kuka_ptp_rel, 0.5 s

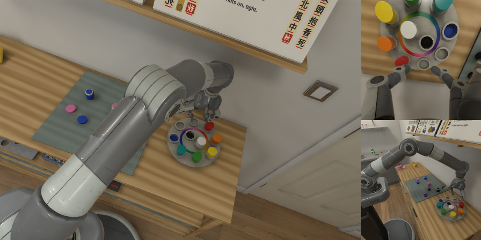R joints 23 54 1 68 -20 67 -135, 699 -268 112, 1 -1 -100, -8 100 -1, 51, tips 0 -39 175, 30 125 157, 0 36 178, -30 123 159. Torso joints 803. Base. Camera 85 -201 926, 57 1 -82, 29 -94 19

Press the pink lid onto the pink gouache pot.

PTP_REL {A1 -7.37, A2 -8.40, A3 1.52, A4 16.40, A5 1.39, A6 -9.56, A7 10.50}
